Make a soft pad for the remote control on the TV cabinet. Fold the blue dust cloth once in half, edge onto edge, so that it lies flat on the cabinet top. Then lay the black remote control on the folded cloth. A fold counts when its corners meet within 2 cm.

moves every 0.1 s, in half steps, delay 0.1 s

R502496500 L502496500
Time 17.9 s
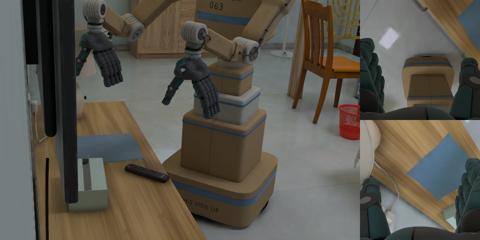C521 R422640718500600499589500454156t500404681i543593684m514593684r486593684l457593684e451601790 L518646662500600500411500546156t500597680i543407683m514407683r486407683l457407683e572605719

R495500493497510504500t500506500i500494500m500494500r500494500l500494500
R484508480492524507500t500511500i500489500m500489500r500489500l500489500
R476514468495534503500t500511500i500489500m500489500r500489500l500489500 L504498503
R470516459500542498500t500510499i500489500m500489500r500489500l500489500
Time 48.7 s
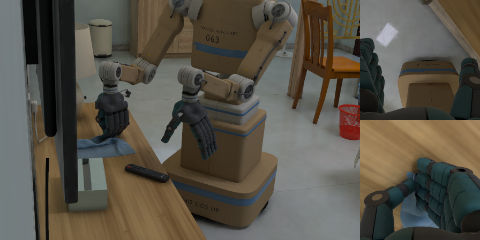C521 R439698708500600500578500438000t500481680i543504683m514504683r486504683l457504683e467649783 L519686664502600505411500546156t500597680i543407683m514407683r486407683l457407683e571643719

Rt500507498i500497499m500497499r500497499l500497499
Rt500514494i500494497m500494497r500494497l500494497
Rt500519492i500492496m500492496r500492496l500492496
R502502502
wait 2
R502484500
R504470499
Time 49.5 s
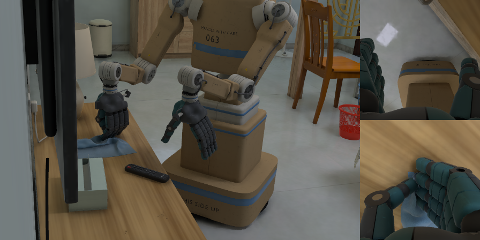C521 R439698708501600500578500438000t500482679i543503683m514503683r486503683l457503683e466649783 L519686664502600505411500546156t500597680i543407683m514407683r486407683l457407683e571643719

R509462494495500503500
R512462490491500504500
R513464488498500500500
R511470486507500495500
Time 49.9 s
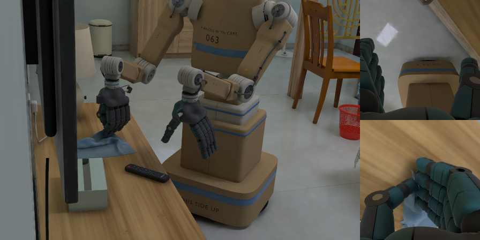C521 R440692707499600497578499438000t500482679i543503683m514503683r486503683l457503683e466649783 L519686664502600505411500546156t500597680i543407683m514407683r486407683l457407683e571644719

R508480489
hold
hold
hold
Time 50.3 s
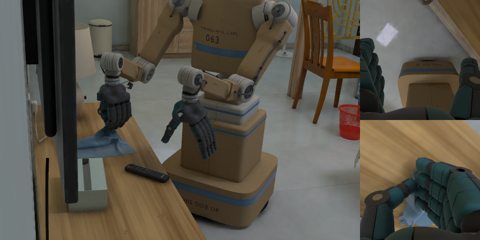C521 R442688705501600500578499438000t500482679i543503683m514503683r486503683l457503683e466647779 L519686664502600505411500546156t500597680i543407683m514407683r486407683l457407683e571643719

hold
R507492497495506503500
R512486492489512506500
R516484491484514509500
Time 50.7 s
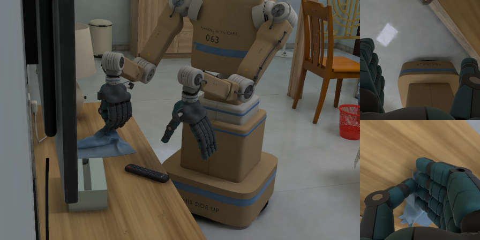C521 R442687704500600497576498435000t500482679i543503683m514503683r486503683l457503683e466647780 L519686664502600505411500546156t500597680i543407683m514407683r486407683l457407683e571644719

R517484489484516509500
R522482484489524504500
R527482477492530500500
R532490474495532497500
